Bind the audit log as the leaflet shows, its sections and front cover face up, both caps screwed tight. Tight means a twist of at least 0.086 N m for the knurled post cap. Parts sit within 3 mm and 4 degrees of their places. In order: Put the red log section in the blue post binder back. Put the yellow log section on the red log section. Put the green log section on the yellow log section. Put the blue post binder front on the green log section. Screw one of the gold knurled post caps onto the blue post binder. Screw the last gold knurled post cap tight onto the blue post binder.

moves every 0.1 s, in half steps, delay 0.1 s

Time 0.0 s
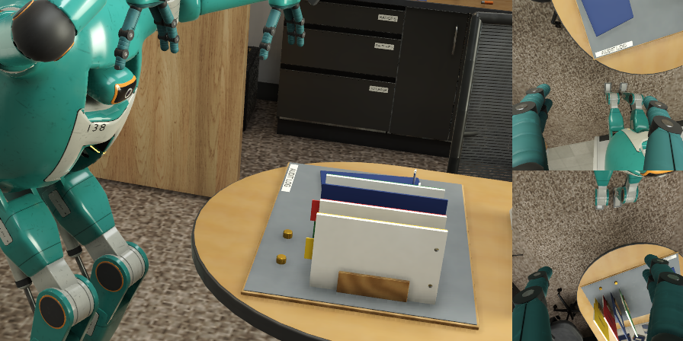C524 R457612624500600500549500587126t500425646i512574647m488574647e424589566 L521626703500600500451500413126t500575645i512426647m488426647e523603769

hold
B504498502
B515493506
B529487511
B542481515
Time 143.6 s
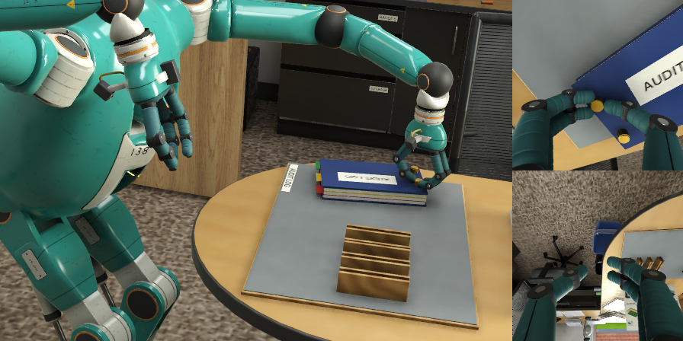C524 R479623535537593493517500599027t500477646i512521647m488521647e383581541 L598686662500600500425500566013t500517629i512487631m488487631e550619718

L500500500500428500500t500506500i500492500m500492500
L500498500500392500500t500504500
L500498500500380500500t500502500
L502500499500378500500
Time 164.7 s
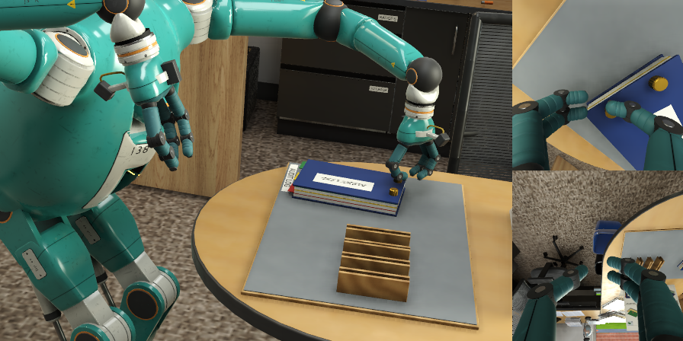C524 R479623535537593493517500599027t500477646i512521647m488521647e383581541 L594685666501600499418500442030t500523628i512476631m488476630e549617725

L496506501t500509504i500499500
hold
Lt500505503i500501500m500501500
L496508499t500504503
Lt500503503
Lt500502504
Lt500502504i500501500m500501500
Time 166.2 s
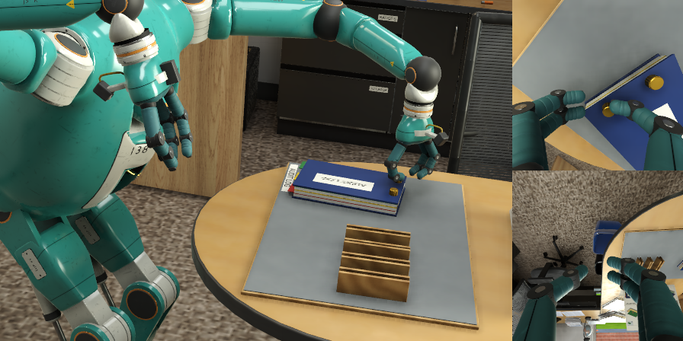C524 R479623534537593493517500599027t500477646i512521647m488521647e383581541 L593685665501600499418500442029t500523629i512477630m488477631e549617726

L481514506503500501500
L477514507t500503503i500502500m500503500
L477516507t500499501i500505500m500505499
L478518505503498501500t500504501m500505499
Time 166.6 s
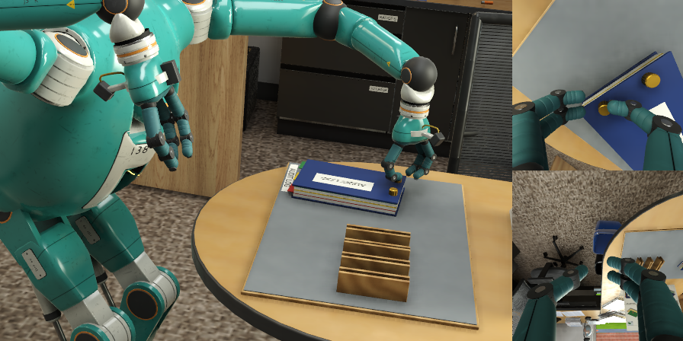C524 R479623535537593493517500599027t500477646i512521647m488521647e383581541 L590685665501600499419500442025t500520628i512478630m488478631e549617728

L483518505i500505500m500505500
L485516507i500505500m500505500
L489514506503500501500i500505500m500505500
Li500505500m500505500
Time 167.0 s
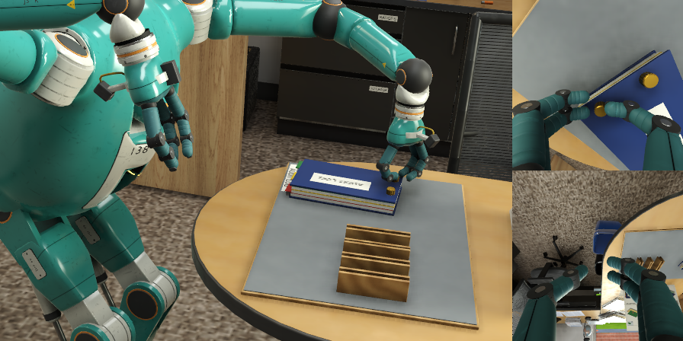C524 R479623535537593493517500599027t500477646i512521647m488521647e383581541 L589686665501600499419500441016t500517625i512483630m488484631e548617728

Li500505500m500505500
Li500505500m500505500
Li500505500m500505500
Li500505500m500499500
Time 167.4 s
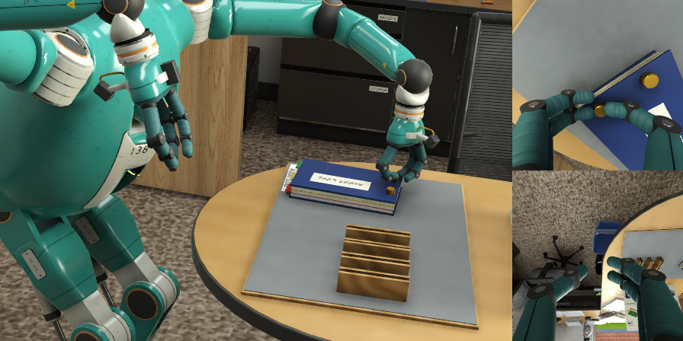C524 R479623535537593493517500599027t500477646i512521647m488521647e383581541 L589686665500600500420500441010t500517624i512490631m488489631e548617728

Li500505500
Lt500504505i500502500m500501499
Lt500498504i500502498m500506498
Lt500500504i500500498m500505498
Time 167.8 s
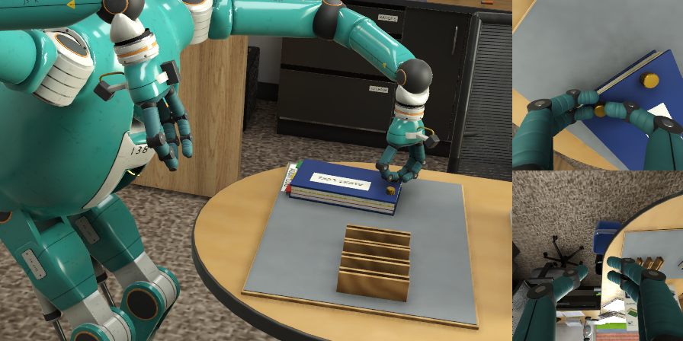C524 R479623535537593493517500599027t500477646i512521647m488521647e383581541 L589686665500600500420500441008t500516624i512494631m488489631e548617728

Lt500500504i500501499m500506498
Li500501500
Lt500500503m500507497
L495514506502518499500i500502500m500508497
L495514506502540499500t500499502i500502499m500509496
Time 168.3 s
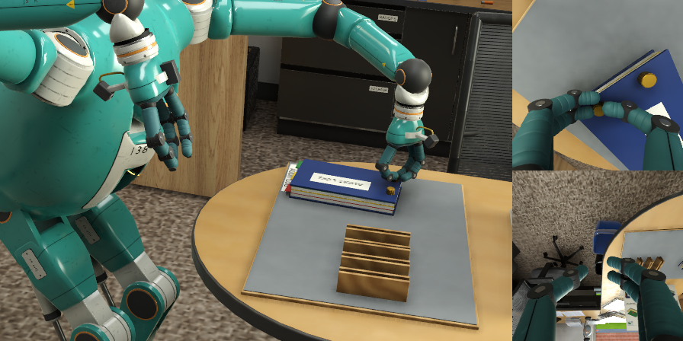C524 R479623534537593493517500599027t500477646i512521647m488521647e383581541 L588686665500600500417500445006t500514625i512495629m488488631e548617728

L495514506502552499500
L495514506502554499500
L496514508502556499500t500500503i500500501m500506498
L497514509503554501500
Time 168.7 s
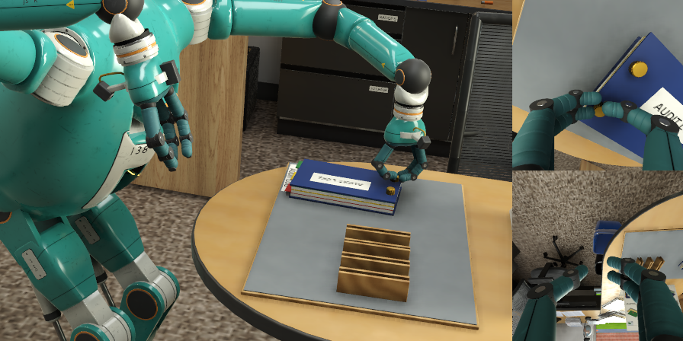C524 R479623534537593493517500599027t500477646i512521647m488521647e383581541 L588686664501600499403501475004t500514625i512497628m488490631e549617727

L497514511503538501500
Lt500498502i500502499m500508497
hold
Lt500497501i500503498m500509496
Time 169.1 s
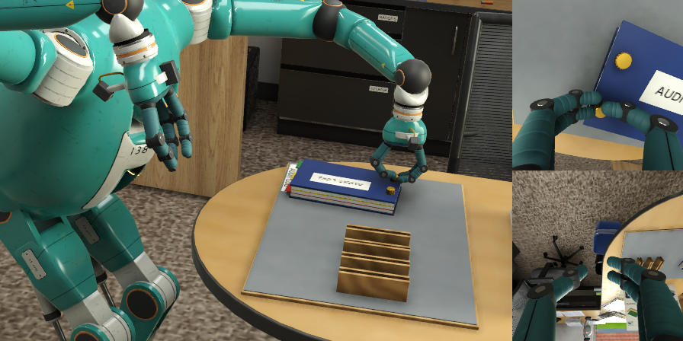C524 R479623534537593493517500599027t500477646i512521647m488521647e383581541 L588686664500600500400500496002t500513625i512497629m488490631e549617727

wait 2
Lt500496500i500502499m500510495
hold
Lt500495500i500502500m500511495
hold
L501502502500500500500t500494499i500502499m500513494
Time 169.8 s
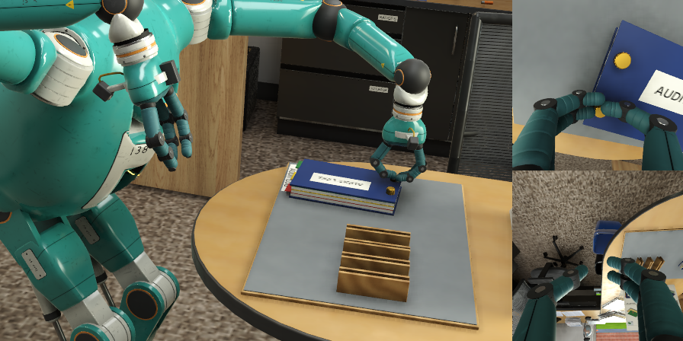C524 R479623534537593493517500599027t500477646i512521647m488521647e383581541 L588686664500600500400500496000t500512626i512501627m488490632e549617727

hold
Lt500492497i500503498m500514492
L501504502
L500500500t500491496i500504498m500515492
hold
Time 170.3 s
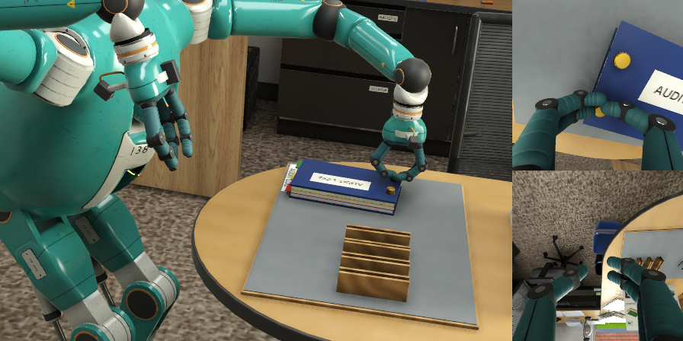C524 R479623535537593493517500599027t500477646i512521647m488521647e383581541 L588685664500600500400500496000t500512627i512503627m488490633e549617727

Lt500490495i500504498m500517491
hold
Lt500488494i500505498m500518490
L500500500
Lt500487492i500506496m500519488
hold
Lt500486491i500506495m500521487
L501504502t500490494i500504497m500514492
L501514508t500498499i500501500m500504499
L502520512t500501500i500499500m500499500
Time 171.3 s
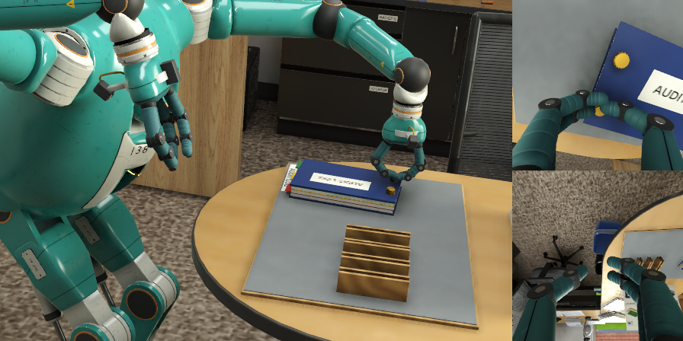C524 R479623535537593493517500599027t500477646i512521647m488521647e383581541 L587685664501600499400501497000t500512628i512504628m488490634e548617727

L500520513503500501500t500503500i500497500m500497500
L500520513t500504501i500496500m500496500
Lt500506502i500492501m500494499
Lt500517505i500480502m500488497
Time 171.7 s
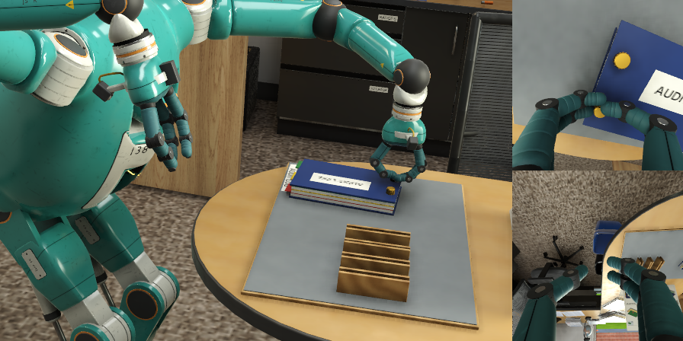C524 R479623534537593493517500599027t500477646i512521647m488521647e383581541 L588686664500600499400500497003t500513625i512500628m488486634e549617727

L500514513t500520504i500480502
Lt500521505i500482502m500493498
Lt500520505m500498499
Lt500518506
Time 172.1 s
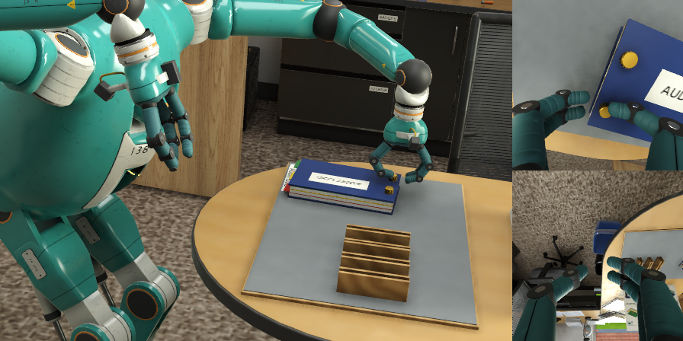C524 R479623535537593493517500599027t500477646i512521647m488521647e383581541 L589686665500600500400500496029t500524624i512479630m488477631e548617728

Lt500517508
hold
hold
Lt500513507
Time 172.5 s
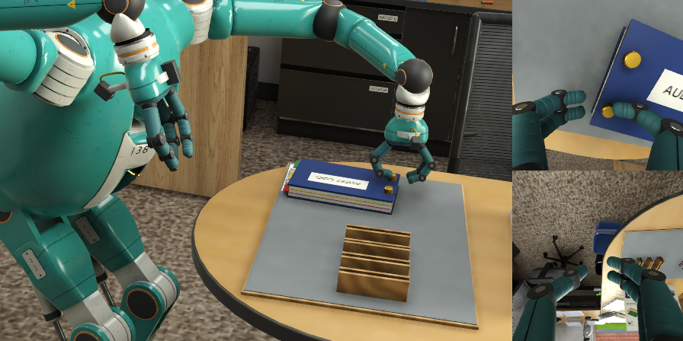C524 R479623535537593493517500599027t500477646i512521647m488521647e383581541 L589686665500600500400500496032t500526626i512478630m488477631e549617728

Lt500512507
hold
Lt500511507
L487516506
L485516507t500511507
L480514510
L477516514
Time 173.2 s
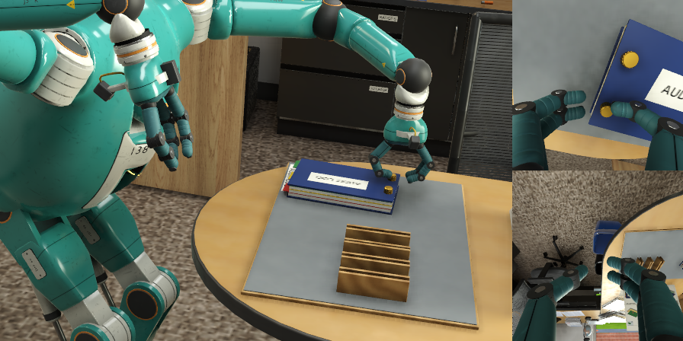C524 R479623534537593493517500599027t500477646i512521647m488521647e383581541 L588686665500600499400500496030t500524626i512478630m488477631e548617728

L476516516
L478518515503498501500t500501505i500505500m500505500
L481520514t500498504
L485520511503498501500t500498504m500505500
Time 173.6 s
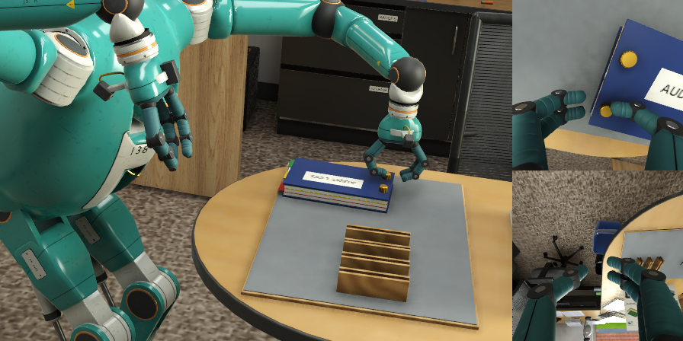C524 R479623534537593493517500599027t500477646i512521647m488521647e383581541 L585686667500600500400500495026t500522626i512479630m488479631e548617731

Lt500501504i500505500m500505500
Lt500502504i500505500m500505500
Lt500502505m500505500
Lt500501505i500505500m500505500
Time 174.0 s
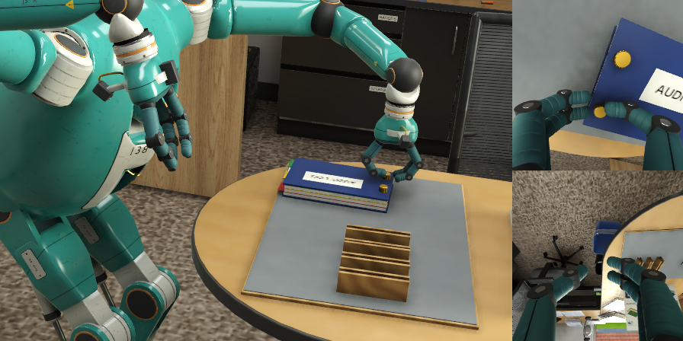C524 R479623534537593493517500599027t500477646i512521647m488521647e383581541 L583686667500600500400500495014t500516624i512486630m488485631e548617731

Lt500501505i500505500m500505500
Lt500500505m500505500
L502518512i500505501m500500499
Lt500499504i500505500
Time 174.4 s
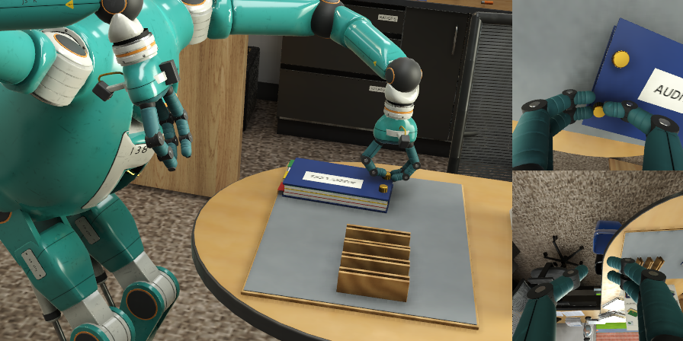C524 R478623534537593493517500599027t500477646i512521647m488521647e383581541 L583686667500600500400500495009t500515625i512490630m488488632e548617731

Lt500499504i500505500m500500499
Lt500499504
Lm500501500
Lt500499504
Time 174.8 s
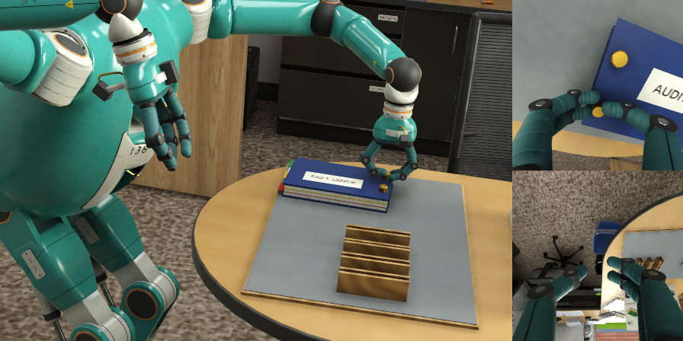C524 R478623534537593493517500599027t500477646i512521647m488521647e383581541 L583686667500600500400500495006t500513625i512495631m488486631e548617731

L504518511502506499500t500499502i500504498m500505497
L504520511502526499500t500493498i500509494m500511494
L504520511502544499500t500487494i500514490m500516490
L506518513502552499500t500487494i500511492m500516491
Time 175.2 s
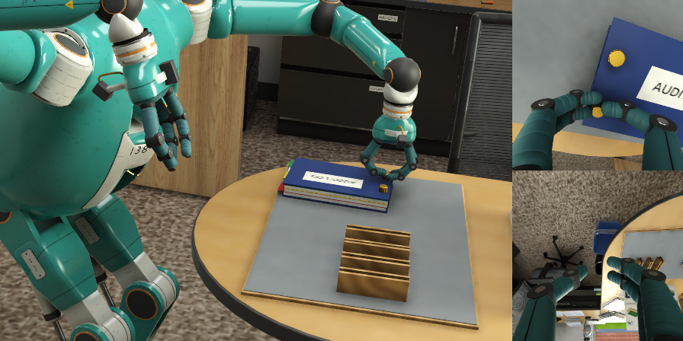C524 R478623534537593493517500599027t500477646i512521647m488521647e383581541 L583686666500600500400500507002t500513624i512501627m488487630e548617731

L506516513500550500500t500486495i500508496m500517491
L509516514500536500500
L509516516502524499500t500486494m500517491
L511518515502518499500t500485494i500506496
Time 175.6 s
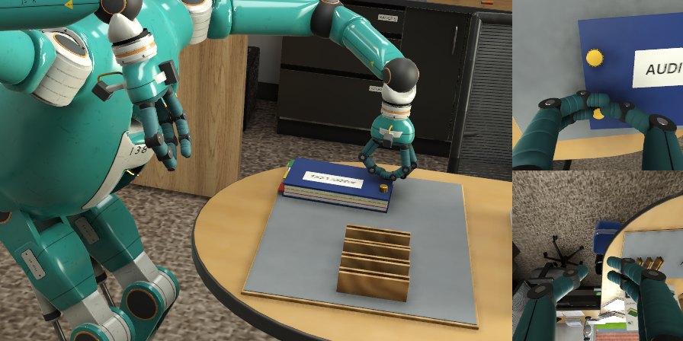C524 R478623534537593493517500599027t500477646i512521647m488521647e383581541 L582686667501600500408501538000t500511624i512505625m488488630e547617732

L508518512501518502500
L508518512501518502500i500507496
L508518512502516499500m500518491
L510518512502510499500m500518490
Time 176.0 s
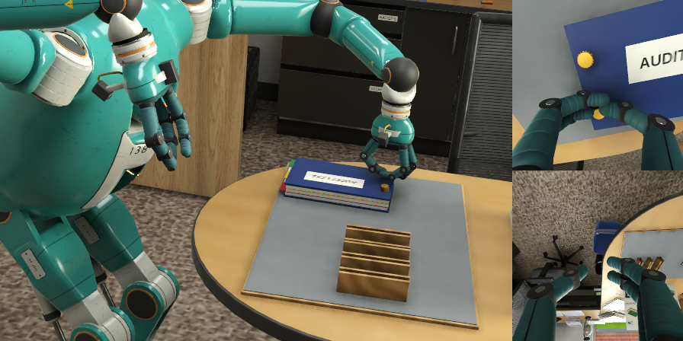C524 R478623534537593493517500599027t500477646i512521647m488521647e383581541 L582686666501600500413501550000t500509624i512505626m488489630e547617732

Lt500487494
L508518512501500502500i500508495
hold
hold
L503502501500500500500
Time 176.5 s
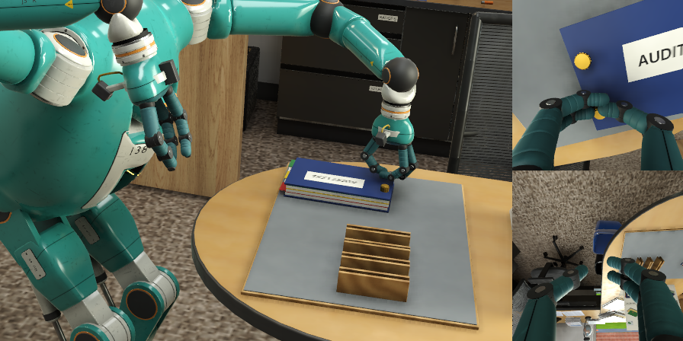C524 R478623534537593493517500599027t500477646i512521647m488521647e383581541 L582686666501600500414501551000t500509624i512505626m488489630e547617732

hold
Lt500488494i500509494m500516491
Lt500489494m500510495
hold
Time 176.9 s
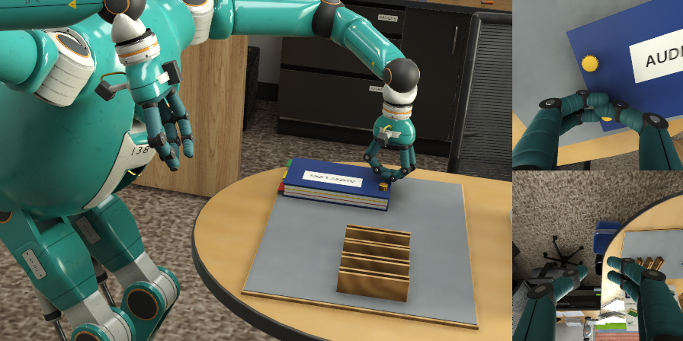C524 R479623535537593493517500599027t500477646i512521647m488521647e383581541 L583686666501600500414501551000t500504624i512504627m488498627e548617732

Lt500489493m500510494
Lt500489493
L500500500500500500500t500490493i500509493
Lm500510494
Lt500491493
Li500508493m500509494
L500500500
Lt500492492
Li500507494m500508494
Lt500493493
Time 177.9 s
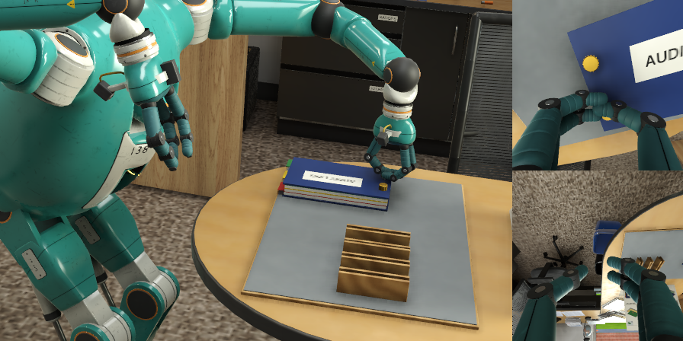C524 R479623535537593493517500599027t500477646i512521647m488521647e383581541 L583686666501600500414501552000t500503624i512504627m488499627e548617732

hold
L499506504t500497495i500502496m500503496
L499514511501498502500t500509502i500488502m500491501
L500516513t500521505i500478504m500478504
Lt500526506i500473506
L500512513503500501500t500525506m500481505
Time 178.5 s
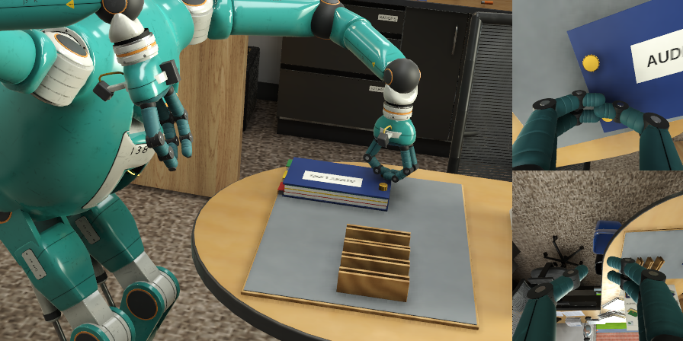C524 R479623534537593493517500599027t500477646i512521647m488521647e383581541 L583687666501600499414501551003t500510623i512492628m488488628e547618732

Lt500519505i500485502
Lt500510504m500496501
Lt500505505i500501499m500505498
Lt500493501i500512495m500512495
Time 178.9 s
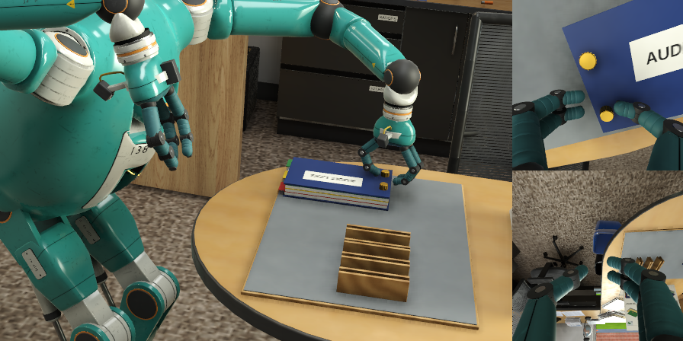C524 R479623535537593493517500599027t500477646i512521647m488521647e383581541 L583687668500600500414500551038t500530628i512474631m488476631e547618732

L498506501t500485497i500518492m500517492
L500506500t500485494i500512495m500511495
Lt500500501i500492504m500491504
hold
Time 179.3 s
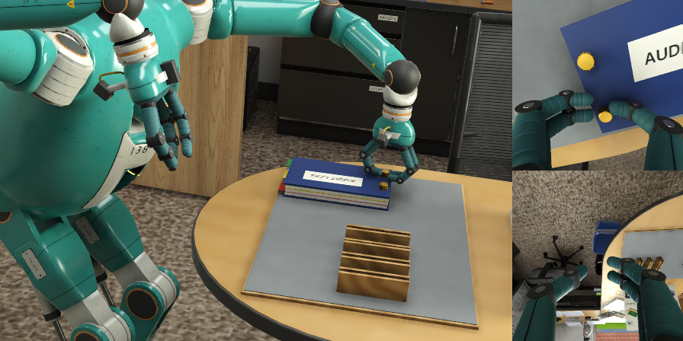C524 R479623535537593493517500599027t500477646i512521647m488521647e383581541 L583688668500600501414499551014t500520627i512489625m488490625e547618732

Lt500505504
Lt500504503
Lt500503503m500499500
Lt500503503
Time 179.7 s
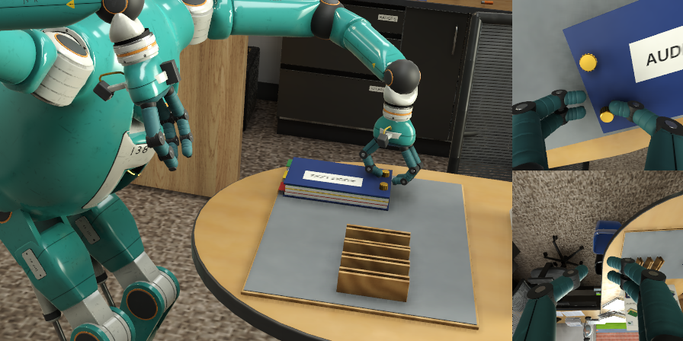C524 R479623535537593493517500599027t500477646i512521647m488521647e383581541 L583687668500600500414500551030t500523629i512477631m488477631e547618732

L499504504
L500504506i500501500
L499504511t500503503
L497502516
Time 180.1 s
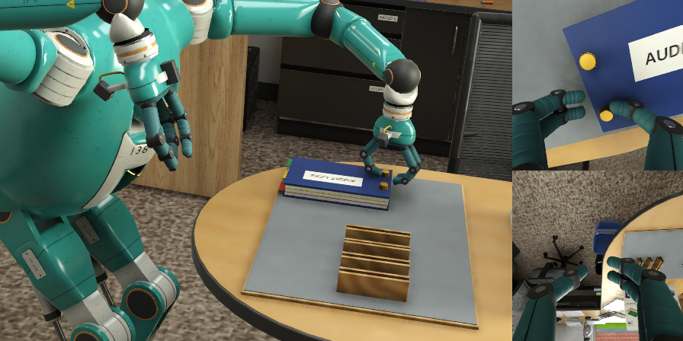C524 R479623535537593493517500599027t500477646i512521647m488521647e383581541 L583687669500600500414500551030t500524630i512477631m488477630e547617733

L495500518500498500500
L495498518500494500500
L497498516500476500500
L499500511500452500500t500501500
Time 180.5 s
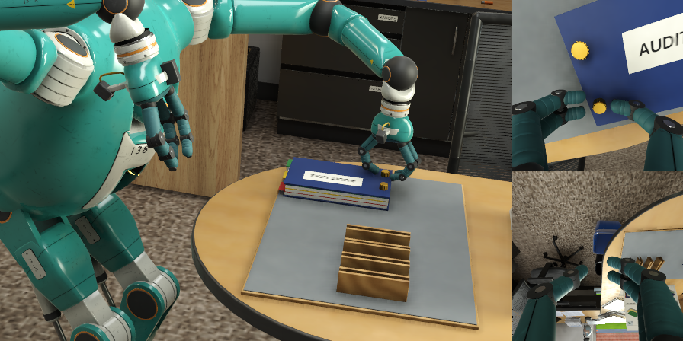C524 R479623535537593493517500599027t500477646i512521647m488521647e383581541 L582686672500600501410500544031t500526632i512477631m488477630e546617736

L499500504500428500500
L498500501500406500500t500500499
L500502500500394500500t500499499
L500502500500390500500t500498498
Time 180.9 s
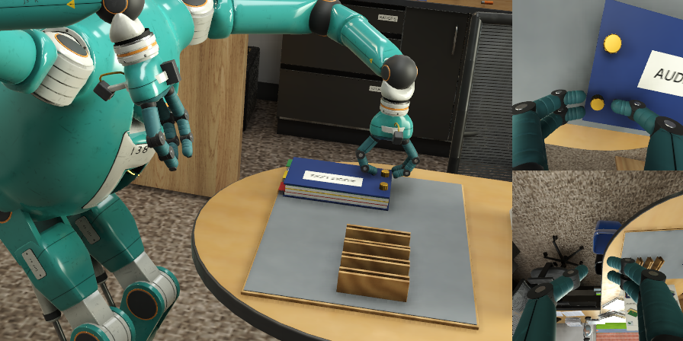C524 R479623535537593493517500599027t500477646i512521647m488521647e383581541 L582687673500600500404500471031t500526631i512477631m488477630e546617737

L500502500500390500500e500494500
L499502498500390500500t500499499
L499500498500392500500
L500500500500398500500t500499500i500501500
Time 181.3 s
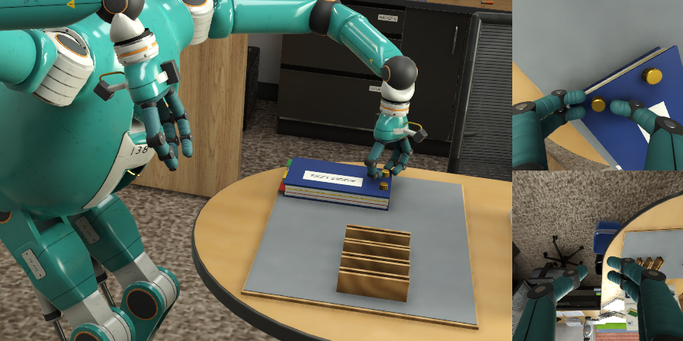C524 R479623535537593493517500599027t500477646i512521647m488521647e383581541 L582687672500600500446500416030t500524629i512477631m488477630e546617737

L500500500500418500500t500495500i500505500m500505500
L500502500500442500500
L500502500500468500500i500505500m500505500
L500500500500488500500t500497500i500505500m500505500
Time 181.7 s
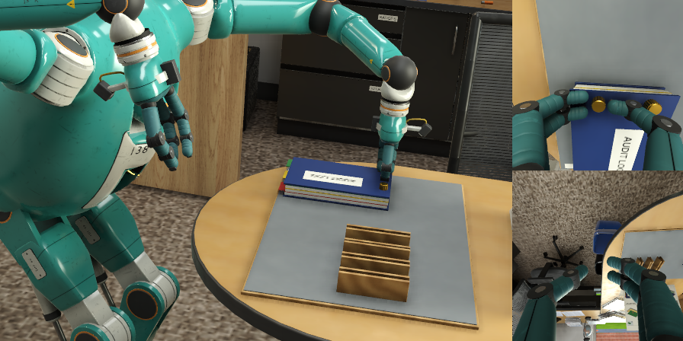C524 R479623535537593493517500599027t500477646i512521647m488521647e383581541 L582687672500600500489500401021t500520629i512482630m488482630e546617737

Li500505500m500505500
Lt500497500i500505500m500505500
Lt500496500i500505500m500505500
Lt500501500i500505500m500505500
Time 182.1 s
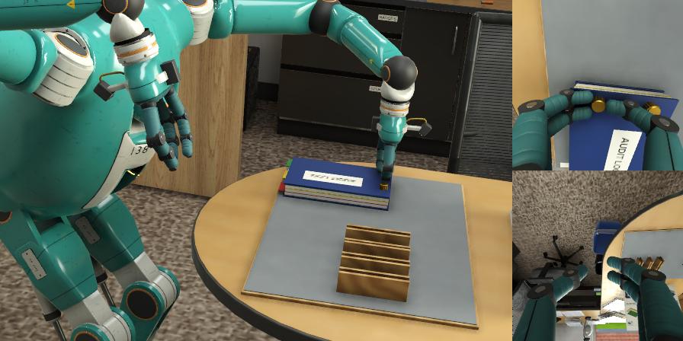C524 R479623535537593493517500599027t500477646i512521647m488521647e383581541 L582687672500600500489500401012t500517630i512488631m488488630e546617737

Li500505500m500505500
Li500501500m500505500
Li500499500m500505500
Lt500494498i500503498m500502499
Lt500488495i500508496m500506496
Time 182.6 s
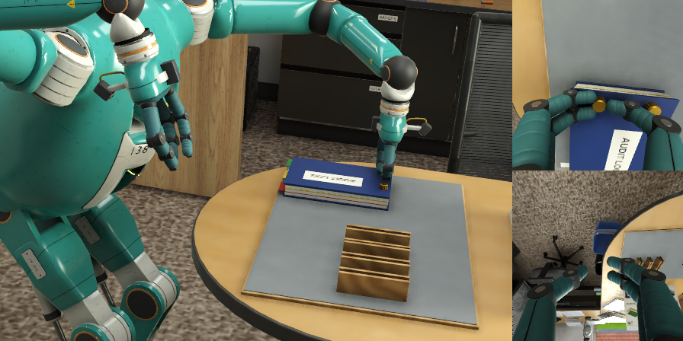C524 R479623535537593493517500599027t500477646i512521647m488521647e383581541 L582687673500600500489500401011t500519630i512490631m488492631e546617737

Lt500489495m500506495
Lt500490494i500510495m500508494
L500502500500514500500t500488493i500512494m500510494
L500500500500536500500t500487492i500512493m500511493
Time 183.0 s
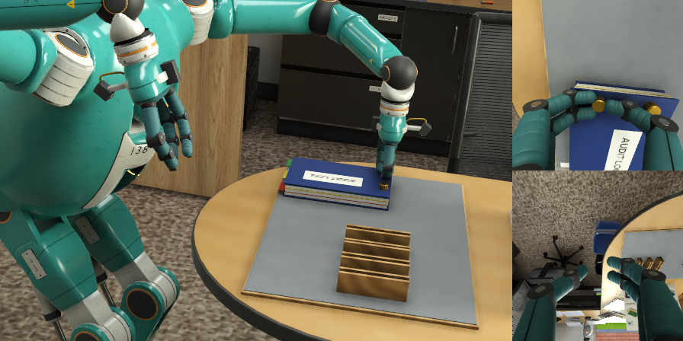C524 R479623535537593493517500599027t500477646i512521647m488521647e383581541 L582687673500600500482500402009t500516629i512489631m488492631e546617737

L502500499500550500500
L501500497500554500500t500485491i500514492m500511492
L501500497500554500500t500484490i500516491m500511492
L501500497498554501500t500482488i500518489m500512491
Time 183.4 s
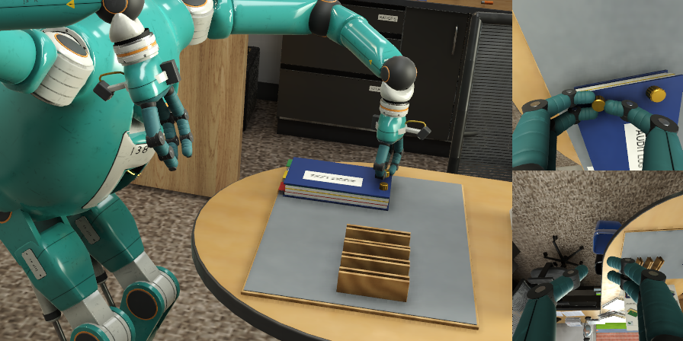C524 R479623535537593493517500599027t500477646i512521647m488521647e383581541 L582687673500600501450501413007t500516629i512488631m488495629e546617737

L503500497498540501500i500519488m500509493
Lt500481488i500521488m500510494
L503500497498506501500i500522487m500508495
hold
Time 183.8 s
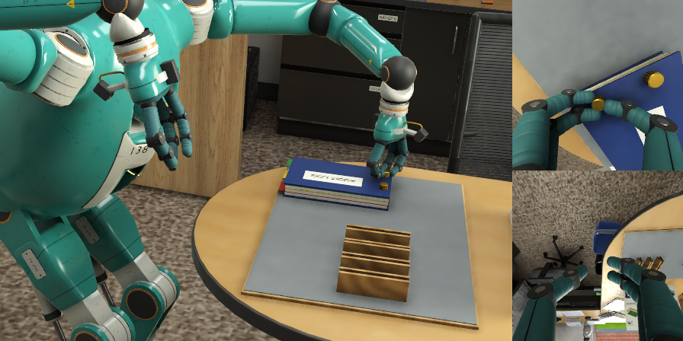C524 R479623535537593493517500599027t500477646i512521647m488521647e383581541 L582687673500600501435501424005t500515629i512488632m488498628e546617737

hold
L504502499501500502500
hold
Li500522486m500507497
hold
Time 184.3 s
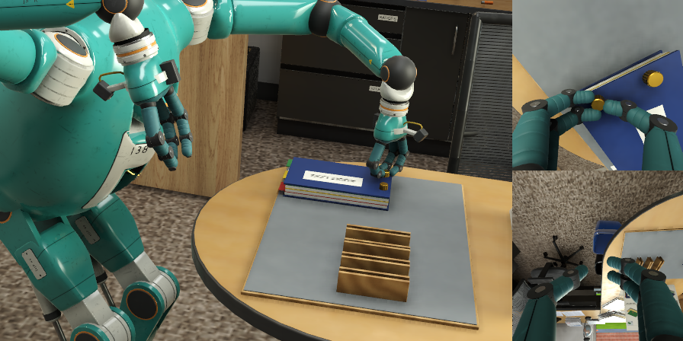C524 R479623535537593493517500599027t500477646i512521647m488521647e383581541 L582687673500600501435501424005t500515629i512488632m488498629e546617737

hold
L500500500500500500500
Lt500481487i500523485m500506496
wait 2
L502502499t500485490i500519488m500505498
L504502499499498503500t500494496i500508496m500502499
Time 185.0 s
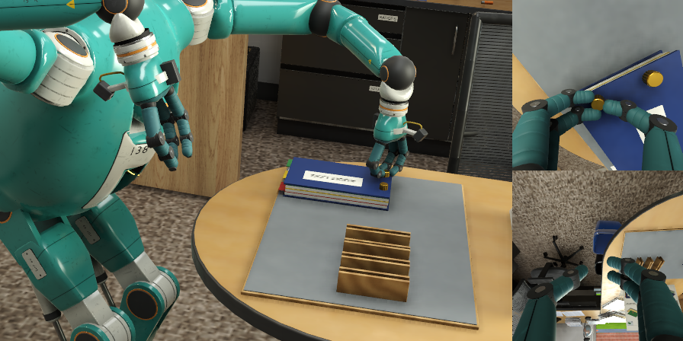C524 R479623535537593493517500599027t500477646i512521647m488521647e383581541 L582687673501600501435501424005t500515630i512488632m488498629e546617737

Lt500501500i500499500m500499500
Lt500502500i500498500m500498500
L501500497498502501500t500503499i500496500m500497499
Lt500504500i500495501m500496500
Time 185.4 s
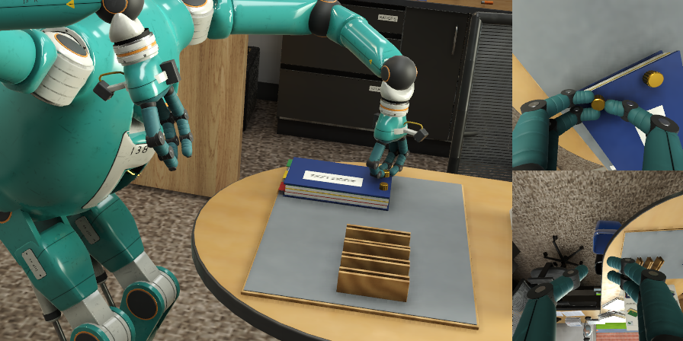C524 R479623535537593493517500599027t500477646i512521647m488521647e383581541 L582687673500600500435500424010t500518630i512487631m488496629e546617737

L503498497t500510501i500489500m500483501
L503498497t500506500i500489499m500479501
L503498495t500502500i500493499m500479501
L499500498499500503500i500499499m500492500
